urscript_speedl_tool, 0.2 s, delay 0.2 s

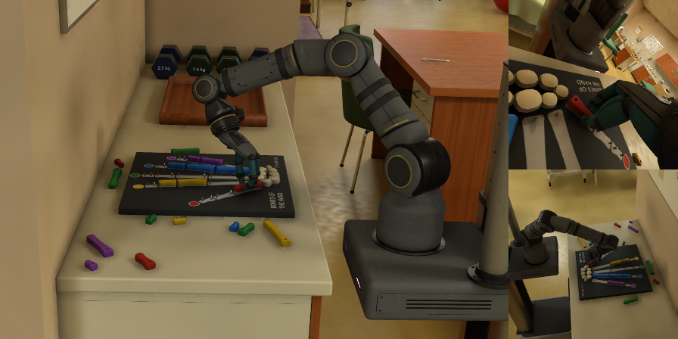R 6 624 1569, 4 100 -5, 66 -6 -75, 11, tips 13 27 105, 18 50 105, 3 50 106. Base. Camera 658, 1 35 94, 100 -4 0

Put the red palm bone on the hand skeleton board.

speedl(in_tool([-0.002, 0.000, 0.006, 0.00, 0.00, 0.00]), a=5)
rq_move(255)
set_thumb([0.000, 0.000, 0.000])
set_index([0.000, 0.000, 0.000])
set_middle([0.000, 0.000, 0.000])
set_base([0.000, 0.000, 0.00])
